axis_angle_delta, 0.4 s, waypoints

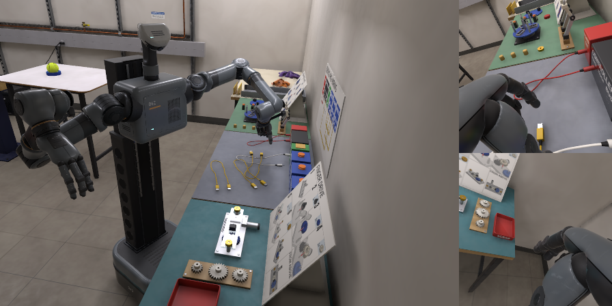R 370 -526 316, 0 0 -100, 100 0 0, 96, tips 17 -13 122, 29 106 123, 6 107 125, -18 107 121. L 388 446 120, 21 19 -96, 79 -62 5, 41, tips 16 -9 123, 27 -89 125, 6 -44 75, -13 -41 66. Base. Camera 1128 -827 789, -54 70 -46, 78 63 4

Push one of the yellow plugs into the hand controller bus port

left gripper: 7.0; thumb: 0.1 2.2 -0.1; index: 0.1 -1.6 -0.2; middle: 0.0 0.0 0.0; ring: 0.0 0.0 0.0
base: 0.0 0.0 0.0
